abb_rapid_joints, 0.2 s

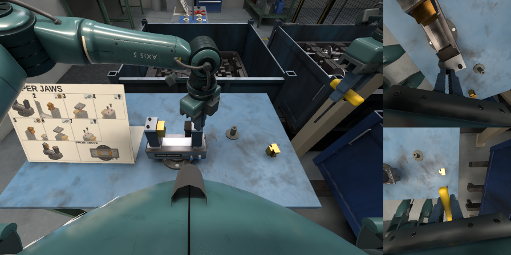R joints 101 73 -80 109 -80 109 -152, 392 -358 331, 0 0 -100, 18 -98 0, 16. L joints 100 10 -102 95 -81 79 -48, 410 -28 207, 0 0 -100, 75 -66 0, 9. Torso joints 402. Base. Head -1 51. Camera 106 -1 564, 63 -1 -77, -1 -100 0
T_ROB_R: MoveAbsJ [101.1,72.6,-80.0,109.2,-79.8,108.5,-151.6], vmax, fine, tool0;
T_ROB_R: g_MoveTo 16.1;
T_ROB_L: MoveAbsJ [100.3,9.9,-102.0,95.0,-80.7,79.0,-48.4], vmax, fine, tool0;
T_ROB_L: g_MoveTo 8.8;
Set_torso [401.9];
Set_base [0.0,0.0,0.0];
Set_head [-0.6,50.7];

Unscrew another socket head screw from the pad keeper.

T_ROB_R: MoveAbsJ [101.1,72.5,-80.0,109.2,-79.7,108.5,-151.6], vmax, fine, tool0;
T_ROB_R: g_MoveTo 0.0;
T_ROB_L: MoveAbsJ [101.3,9.8,-103.1,95.2,-79.9,78.1,-18.5], vmax, fine, tool0;
T_ROB_L: g_MoveTo 0.0;
Set_base [-0.1,-0.1,0.0];
Set_head [-0.6,50.6];
